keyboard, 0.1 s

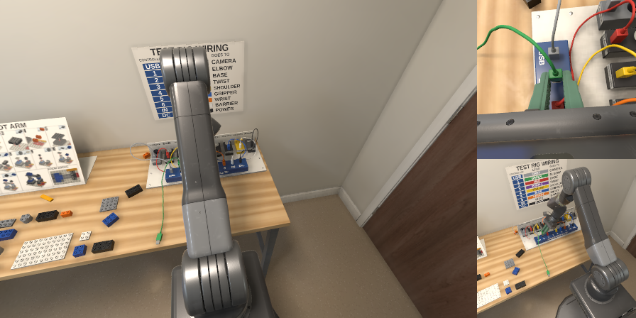R -252 669 660, -62 78 -12, -19 0 98, 16. Base. Head -12 44. Camera 755, 0 70 72, 100 0 0

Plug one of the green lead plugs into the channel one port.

> a2 f3 s1 x16
